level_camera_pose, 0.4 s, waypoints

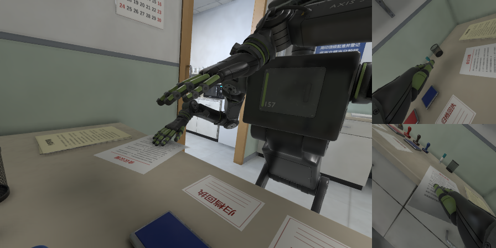R -34 268 676, -8 97 -21, -55 -22 -81, 30, tips 56 104 75, 26 143 98, 4 154 101, -18 144 98, -40 123 85. L 50 63 347, -13 99 -3, 94 13 32, 28, tips 56 -104 75, 26 -141 101, 5 -153 102, -17 -145 97, -40 -122 87. Camera 1055, 1 23 97, 100 -6 0
R492567419492597479445478419030t500500500i500500500m500500500r500500500l500500500 L512516337487599497594513532028t500500500i500500500m500500500r500500500l500500500

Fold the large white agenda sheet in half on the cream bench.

R491568419493598480445480419027i500501499m498493507r500499501l500499501 L514534346479598502598521505027i501497496r500499500l500498498
